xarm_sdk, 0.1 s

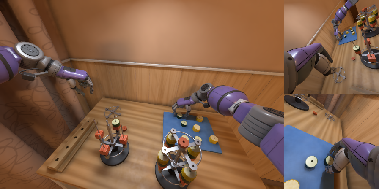R 601 -250 43, 0 -1 -100, 42 91 -1, 49, tips 15 15 124, 24 79 125, 7 79 126, -10 40 66. L 524 261 261, 13 -10 -99, -36 92 -14, 10, tips 15 -29 124, 15 -65 125, 7 -43 74, -10 -40 66. Base. Camera 116 0 533, 82 0 -57, 0 -100 0
right.set_servo_cartesian([600.8, -249.8, 43.3, -179.6, -0.1, 155.0])
right.set_gripper_position(435)
right.move_thumb(15.1, 14.9, 124.1)
right.move_index(24.2, 78.9, 125.3)
right.move_middle(6.6, 79.1, 125.5)
right.move_ring(-10.1, 40.4, 65.7)
left.set_servo_cartesian([524.1, 261.2, 261.2, -172.0, 4.9, -158.0])
left.set_gripper_position(85)
left.move_thumb(15.0, -29.4, 124.3)
left.move_index(15.2, -64.7, 125.5)
left.move_middle(6.5, -43.3, 74.0)
left.move_ring(-9.8, -40.3, 66.1)
base.move(0.0, 0.0, 0.0)

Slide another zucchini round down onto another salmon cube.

right.set_servo_cartesian([600.8, -249.9, 31.3, -179.6, 0.0, 155.0])
right.set_gripper_position(432)
right.move_thumb(15.1, 15.6, 124.1)
right.move_index(24.1, 79.1, 125.3)
right.move_ring(-10.1, 40.6, 65.6)
left.set_servo_cartesian([524.1, 261.2, 261.3, -171.9, 4.9, -158.0])
left.move_thumb(15.1, -28.6, 125.0)
left.move_index(15.2, -64.8, 125.1)
left.move_middle(6.5, -43.4, 74.2)
left.move_ring(-9.9, -40.3, 65.5)
